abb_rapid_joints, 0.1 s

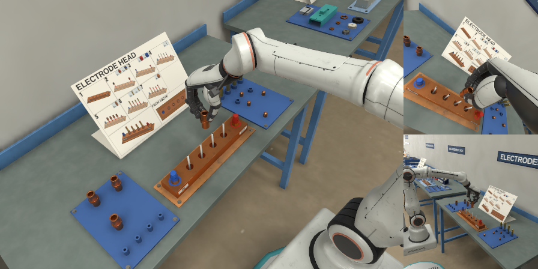R joints 1 -12 113 -5 49 -25, 567 33 196, 1 1 -100, 99 12 1, 15, tips 22 48 176, 34 85 178, 9 85 178, -14 60 80, -31 59 72. Torso joints 408. Base. Camera 46 449 826, 54 -41 -73, -66 -75 -7
MoveAbsJ [1.2,-12.0,112.8,-4.6,49.2,-25.1], vmax, fine, tool0;
g_MoveTo 15.2;
Set_thumb [21.7,48.5,176.2];
Set_index [33.8,85.3,177.7];
Set_middle [8.5,84.6,178.1];
Set_ring [-13.9,60.0,79.6];
Set_little [-31.0,59.2,72.1];
Set_torso [407.7];
Set_base [0.0,0.0,0.0];

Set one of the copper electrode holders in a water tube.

MoveAbsJ [8.3,-11.0,111.7,0.3,50.8,-35.4], vmax, fine, tool0;
g_MoveTo 0.2;
Set_thumb [22.5,62.5,172.1];
Set_index [33.0,79.5,176.3];
Set_middle [8.9,77.7,175.3];
Set_ring [-14.2,60.3,79.4];
Set_little [-30.4,59.2,71.9];
Set_base [0.1,-0.2,0.0];
